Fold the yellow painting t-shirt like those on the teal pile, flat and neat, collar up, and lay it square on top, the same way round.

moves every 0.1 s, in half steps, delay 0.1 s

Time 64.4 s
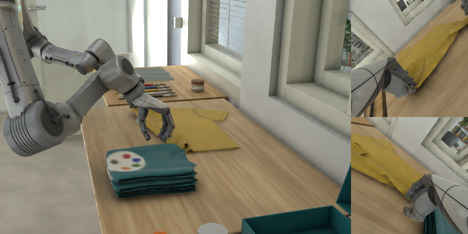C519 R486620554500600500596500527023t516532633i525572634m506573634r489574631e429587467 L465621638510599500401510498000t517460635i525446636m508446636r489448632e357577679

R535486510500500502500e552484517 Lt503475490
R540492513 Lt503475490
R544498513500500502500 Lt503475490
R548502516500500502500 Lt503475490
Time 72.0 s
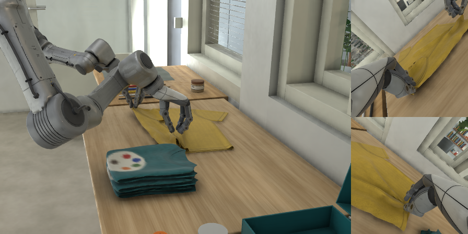C519 R502616560506600501596494527007t517539634i525562635m507562635r489561631e438585473 L465621638510599500401510498000t517460635i525446636m508446636r489448632e356577679

Lt503475491
Lt503475490
Ri500499500 Lt503475490
R498502498 Lt503475490
R496502497 Lt503475490
R492500497 Lt503475490
R490498496 Lt503475490
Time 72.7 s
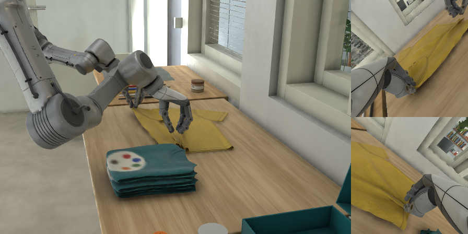C519 R501616560506600501596494527007t517539634i525562635m507563635r489562631e438585473 L465621638510599500401510498000t517460635i525446636m508446636r489448632e356577679

R488496496 Lt503475490
R488496496 Lt503475490
R489498494 Lt503475490
R488500496 Lt503475491
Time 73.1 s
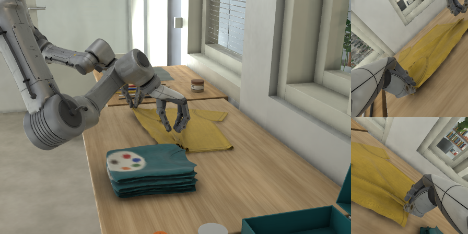C519 R499615559506600501596494527007t517539634i525562635m507563635r489562631e437585472 L465621638510599500401510498000t517460635i525446636m508446636r489448632e356577679

R490500496 Lt503475491
R492500497 Lt503475490
R496500497 Lt503475490
Lt503475490
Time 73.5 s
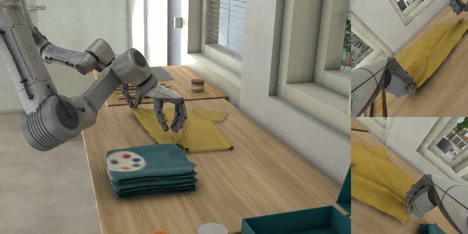C519 R497614558506600501596494527007t517539634i525562635m507563635r489562631e436585471 L465621638510599500401510498000t517460635i525446636m508446636r489448632e356577679

Lt503475490
Lt503475490
Rt500499500i500501500m500501500r500501500 Lt503475490
R496504497t499495500i500505500m500504500r500505500 L502502500t503475490
R490506496t499492500i500508500m500508500r500508500 L504502501500500502500t503475490
R487508494500500502500t498490500i500510500m500510500r500510500 L508500501t503475490
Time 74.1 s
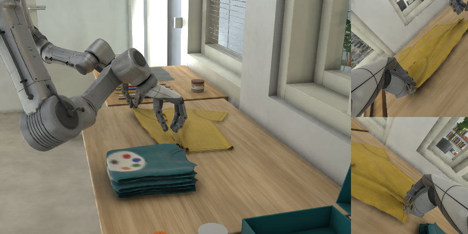C519 R497614558506600501596494527012t516537634i525565635m507565635r489565631e435586471 L465621639510600500401510498000t517460635i525446636m508446636r489448632e357577680

R485508493499500504500t498490500i500510500m500510500r500510500 L510500504500500502500t503475491
R485512493499500504500 L512502504t503475491
R485516493499500506500 L512504504499498504500t503475490
R485518493499500506500 L512504504t503475490
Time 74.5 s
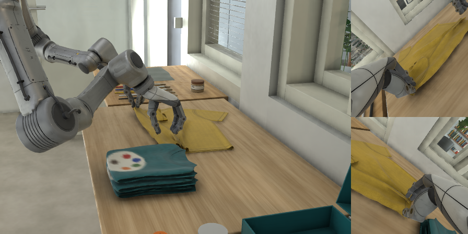C519 R493616556503600501596497527033t515526634i525576635m507576635r489576631e433586470 L467621639508600500400508498000t517460635i525446636m508446636r489448632e360577680

R485518493499500506500 L513504504499500504500t503475490e531482521
R487522494499500506500 L513506504t503475490e531482521
R489524494499500506500 L512508504501500504500t503475490
R492526497499500506500 L510508504t503475490
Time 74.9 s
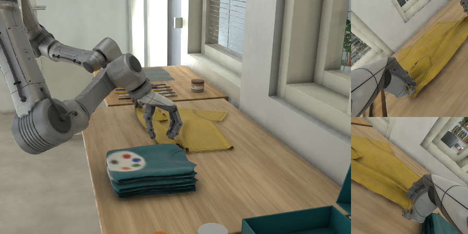C519 R490620555499600500596502527034t514526634i525576635m507576635r489577631e431587469 L470622640505600500400505498000t517460635i525446636m508446636r489448632e364576682

R494526497499500506500 L510508504500500502500t503475490
R496524497497502504500 L508508501499500504500t503475490
R498522500497502504500e516492503 L506508501t503475491
R500520500499500504500 L504510501t503475491
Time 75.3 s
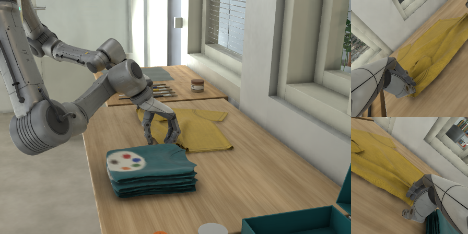C519 R489625555495600498596506526034t514526634i525576635m507576635r489577631e431587469 L472623641502600500400502498000t517460635i525446636m508446636r489448632e367576682

R502518498 L502510500500500502500t503475490
R500512500 Lt503475490
Lt503475490
Lt503475490
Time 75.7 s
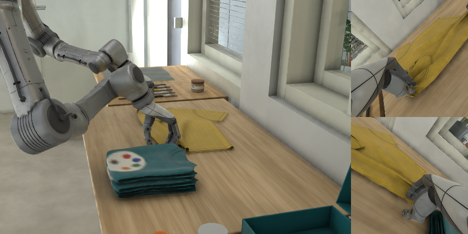C519 R489628555493600498596507527034t514526634i525576635m507576635r489577631e431587469 L472625641501600500400501498000t517460635i525446636m508446636r489448632e368576681

Lt503475490
Lt503475490
Lt503475491
R498504498 Lt502482493i498508497m499503498r500496500
R496504497i501500501m499500501 Lt500497497i500494500m499492499r500488501
R494502497 Lt498510499i500489500m499489499r500484500
R494502497 Lt498514499i500482500m499483500r500481501
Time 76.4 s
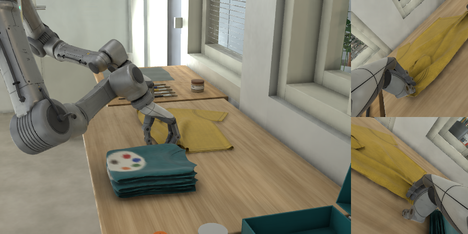C519 R489628555493600498596507527035t514525634i525577636m506576636r489577631e431587469 L472625641501600500400501498000t517458634i525444636m507442635r489441632e368576681

R492504497i500499500 L500498500t498515501i499482500m500486501r500489499
R492504497 L502490500500498500500t499507500i499490500r500493499
R490502496i500499499 L504484499t500501500m500497500r500498499
R490504496m501500499 L504482499500496500500i500501500
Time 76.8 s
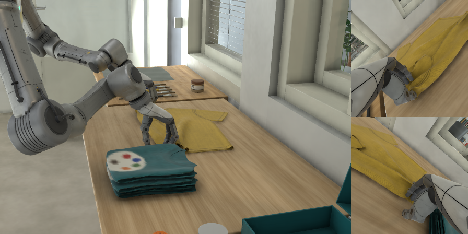C519 R487628554494600498596507527035t514525634i525577636m506576636r489577631e430587469 L472624641501600500400501498031t515473634i525426636m507427635r489427631e368575682

R491504494 L506480499
R491502494 L509478497500496500500
R492502497 L511476496500494500500
R492502497 L513478494
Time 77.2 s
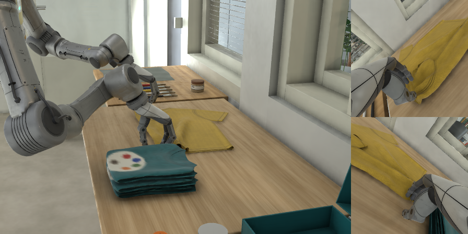C519 R485628553493600498596507527034t514525634i525576635m507576635r489577631e428587467 L474619641501600500400501495029t515472634i525427636m506426635r489426631e370575682

R492502497 L515480494500496500500
R492502499 L515482494500496500500
R492502499 L515486492500496498500
R492502497 L515490492500496498500
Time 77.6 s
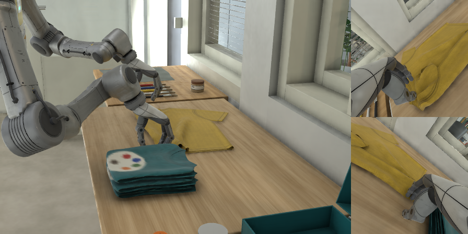C519 R484628553493600498596507527034t514525634i525576635m507576635r489577631e427587467 L477614640501600500400501492029t515472634i525427636m506426635r489426631e374575682

R494502497 L513492494500496500500
R496504497 L509494493
R496504499
L502502498
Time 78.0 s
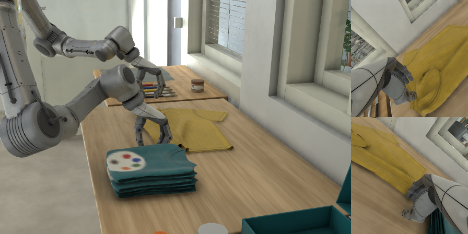C519 R483628552493600498596507527034t514525634i525576635m507576635r489577631e426588466 L480612639501600500401501490029t515472634i525427636m506426635r489426631e377575680

hold
hold
R500494498t500501500r500499500 L500504498i500501500m500501500r500501500
R500488498i499500500r500496500 L502506498500502500500t500498500i500502500
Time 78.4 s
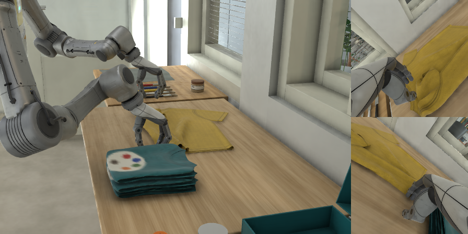C519 R482628552493600498596507527034t514525634i525576635m507576635r489577631e426588466 L480612639501600500401501490029t515472634i525427636m506426635r489426631e377576680

R502482498t500506499i499497500m500499500r500494500 L505506497t500493499i500505499m500502500
R504478501500500502500t500501500i500499500r500499500 L507506497500504500500t500499500i500501500m501500500r500501500
R506476501t500502500m499500500r500499500 L507508497i500499500m500501500
R512476504t500508498i500496499m500498499r500502500 L509508497500504498500
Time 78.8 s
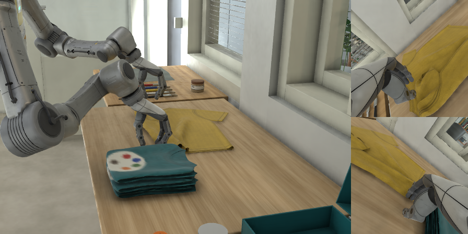C519 R483623552492600498596508527030t515528634i525574635m507575635r489573631e428587467 L481613638501600500400501492024t515469634i525430635m507427635r489427631e379575680

R518476503t500500501i500499500m500499500 L509508495500506498500
R523478506t500501500m500500501 L509510495500506500500
R531480507t500505499i500497500m500498500e551484512 L509512497500506500500
R537480508t500498500i500501500m500499500 L509512497500506500500
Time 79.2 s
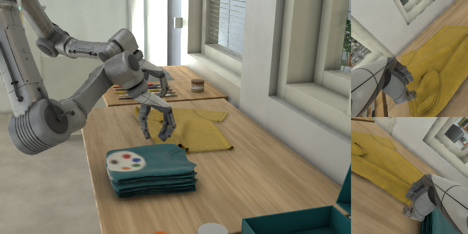C519 R487618553492600498596508527027t515530634i525573635m506575635r489574632e434585468 L483615637501600500400501496026t515470634i525428636m506428635r489428631e380575680

R545482509i500501500 L511510496500506500500
R551486512 L511510496500506500500
R557490513500500500500 L509510497500506500500
R563494514 L509510497500506498500
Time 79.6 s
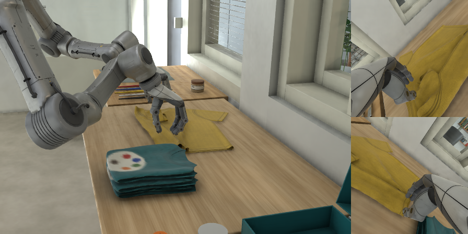C519 R498614556492600497596508527028t515529634i525573635m507573635r489574632e442583472 L485617637501600500400501501026t515470634i525428636m506428635r489428631e382575680

R564496515500500500500 L509510497500504498500
R563498514 L507510497500504500500
R561500512 L506508499500504500500
R555502511 L506506499500504500500
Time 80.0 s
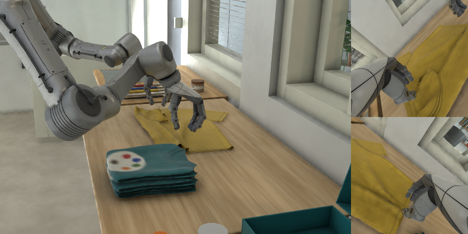C519 R511613559491600497596509527029t515529634i525573635m507573635r489574632e450580478 L487619636501600500400501505026t515470634i525428636m506428635r489428631e383575679

R547502510e543474519 L504506499
R537502508 L502504498500502500500
R520500503 L502504498
hold
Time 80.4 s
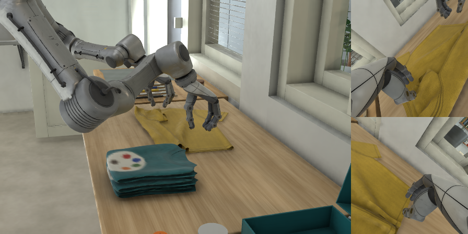C519 R521613561491600497596509527029t515529634i525573635m507573635r489574632e455577482 L488619636501600500400501507026t515470634i525428636m506428635r489428631e384574679

R500500500
R500502500500500500500
hold
hold
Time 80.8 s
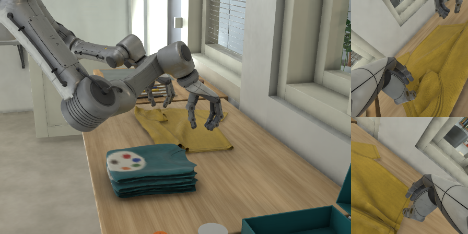C519 R521613561491600497596509527029t515529634i525573635m507573635r489574632e455577482 L488619636501600500400501507026t515470634i525428636m506428635r489428631e384575679

L500504500
L500508498
L500512498
L500516498
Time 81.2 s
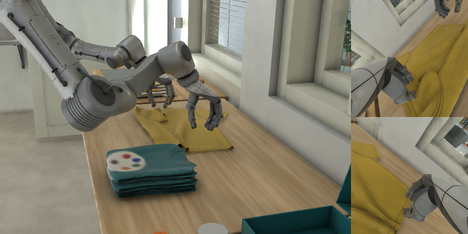C519 R521613561491600497596509527029t515529634i525573635m507573635r489574632e455577482 L488621636501600500400501507026t515470634i525428636m506428635r489428631e384575679

L502518500
L502520500
L502520498
L500518498
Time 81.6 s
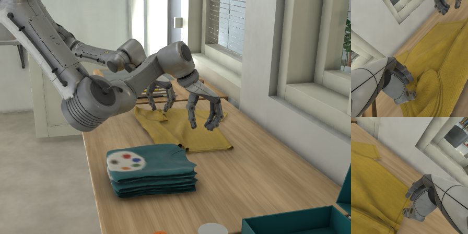C519 R521613561491600497596509527029t515529634i525573635m507573635r489574632e455577482 L489625636501600500400501507026t515470634i525428636m506428635r489428631e384576677

L500514498
L500512498
hold
hold
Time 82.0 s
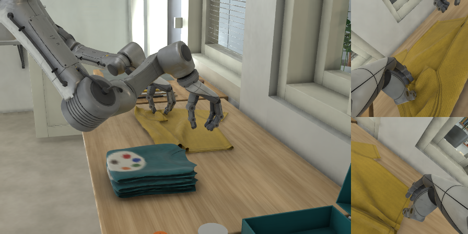C519 R521613561491600497596509527029t515529634i525573635m507573635r489574632e455577482 L489627636501600500400501507026t515470634i525428636m506428635r489428631e384577677

hold
Lt500497500i500504500m500503500r500503500
Lt501496500i500505500m500505500r500505500
Li500505500
Lt501496500i500506500m500505500r500505500
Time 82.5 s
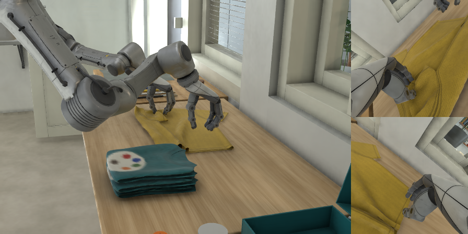C519 R521613561491600497596509527029t515529634i525573635m507573635r489574632e455577482 L489627636501600500400501507019t516467634i525432636m506432635r489432631e384577677

Li500506500m500505500r500505500
Lt501497500i500506500m500505500r500505500
Lt501497500i500506500m500505500r500505500
Lt501496500i500506500m500505500r500505500
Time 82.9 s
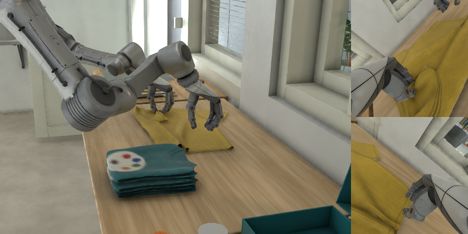C519 R521613561491600497596509527029t515529634i525573635m507573635r489574632e455577482 L489627636501600500400501507009t516464634i525439636m506438635r489438631e384577677

Li500506499m500505500r500505500
Lt501496500i500507499m500505500r500505500
Lt501495500i500507499m500505500r500505500
Lm500505500r500505500
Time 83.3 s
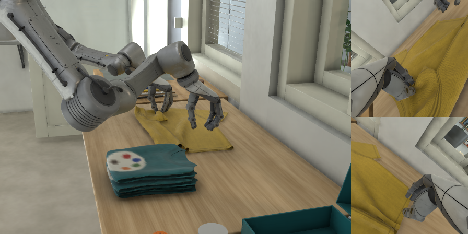C519 R521613561491600497596509527029t515529634i525573635m507573635r489574632e455577482 L489627636501600500400501507000t517461635i525445636m506444636r489444631e384577677

Lt501494500m500505500r500505500
Lt501496499m500502499
Lt501491497i499505498m500502498
Lt502486496i498507497m500504498
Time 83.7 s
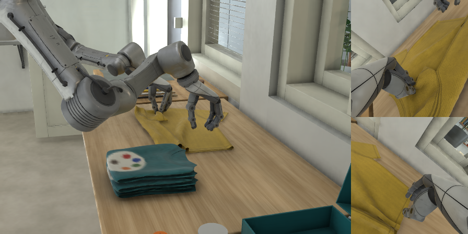C519 R521613561491600497596509527029t515529634i525573635m507573635r489574632e455577482 L489627636501600500400501507000t516461635i526446636m506446636r489448632e384577677

Lt502485495i498508497
Lt502484496
Lt502485495
Lt502485495
Lt502485495m499504498
Lt502485496
Lt502483495i497508497
L500498500t503477492i496511495m500506497
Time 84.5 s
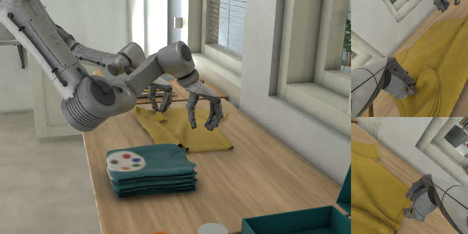C519 R521613561491600497596509527029t515529634i525573635m507573635r489574632e455577482 L489627636501600500400501507000t517461635i526447635m506447636r489449631e384577677

L502494500t503475491i495512495
L504490501t503476491
L506488499t503476491m499507496
L511488498t503476491i497514494
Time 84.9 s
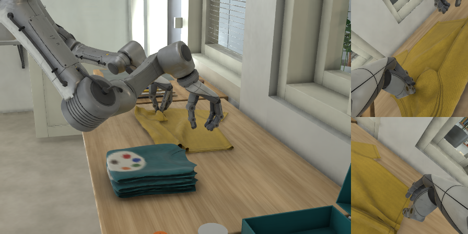C519 R521613561491600497596509527029t515529634i525573635m507573635r489574632e455577482 L489625636501600500400501507000t517460635i524446636m507447636r489449631e385577677

L512488498t503476491e524478516
L516490499t503476491
L519492497t503476491
L519494495t503476491i494512495
